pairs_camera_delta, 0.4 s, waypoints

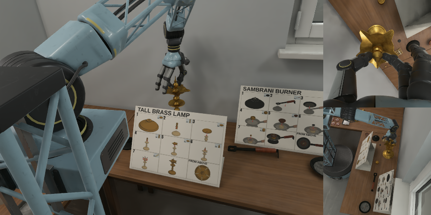R 72 -128 1239, 7 86 50, -80 34 -49, 23, tips 0 -24 176, 30 94 176, 0 23 178, -30 95 177. Camera 805, -7 -86 -50

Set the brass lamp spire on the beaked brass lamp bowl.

position x=+1 y=+2 z=+0 grip=-15 thumb thumb_x=+0 thumb_y=+15 thumb_z=-5 index index_x=+0 index_y=+0 index_z=+0 middle middle_x=+0 middle_y=-21 middle_z=-8 ring ring_x=+0 ring_y=+1 ring_z=-1
